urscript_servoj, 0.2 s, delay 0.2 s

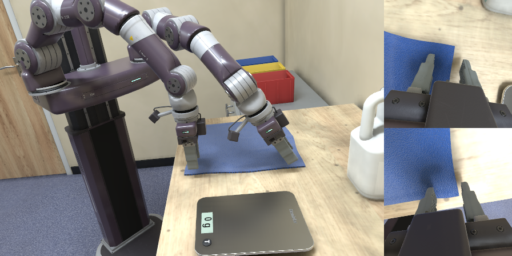R joints -22 49 28 63 1 39 -22, 511 -9 941, 0 1 -100, 68 -73 -1, 45. L joints -11 79 6 36 -35 45 77, 698 159 942, 36 34 -87, 69 -72 0, 46. Torso joints 823. Camera 1069 -445 1359, -71 57 -42, 67 73 -14
servoj([-0.3763, 0.8525, 0.4915, 1.1047, 0.0121, 0.6852, -0.3840]) # right
rq_move(133) # right
servoj([-0.1902, 1.3870, 0.1094, 0.6340, -0.6129, 0.7846, 1.3443]) # left
rq_move(131) # left
set_torso([0.823])

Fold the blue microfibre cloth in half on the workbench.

servoj([-0.3936, 0.9507, 0.4531, 1.0183, 0.0115, 0.7122, -0.3660]) # right
servoj([-0.1724, 1.4159, 0.1147, 0.6208, -0.6219, 0.7595, 1.3436]) # left
